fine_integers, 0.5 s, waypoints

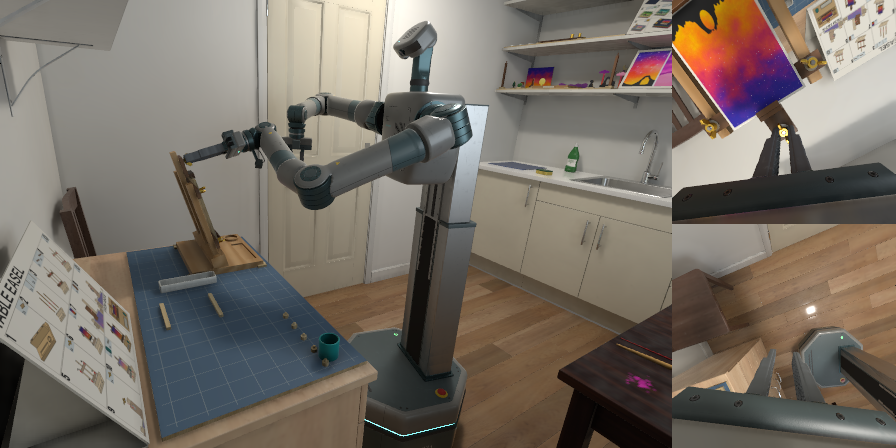R 394 -379 1015, 0 0 -100, -97 26 0, 30. L 800 -21 1142, 94 22 -27, -11 92 38, 14. Base. Camera 721 1193 1324, -30 -90 -31, -95 30 5
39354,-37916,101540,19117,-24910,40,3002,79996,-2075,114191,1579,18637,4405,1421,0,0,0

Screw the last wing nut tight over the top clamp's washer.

39406,-37898,101551,19108,-24898,31,3002,80074,-2005,113959,13991,15393,12854,19,-19,-1,-3
